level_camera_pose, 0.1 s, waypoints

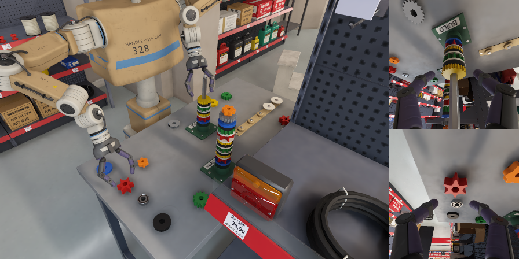R -248 687 556, 37 87 -34, 68 0 73, 60, tips 0 -39 146, 0 38 147. L 34 561 917, 19 87 -46, 92 1 40, 74, tips 0 46 146, 0 -45 147. Base. Camera 754, 0 65 76, 100 -1 0
R438672389537587466568500573060t500500500i500500500 L508640479519587454592501540074t500500500i500500500 B500500500

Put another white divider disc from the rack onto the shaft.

R438672389537587466568500573059i500500499 L506636486519587454592501540075i500499500 B501500500
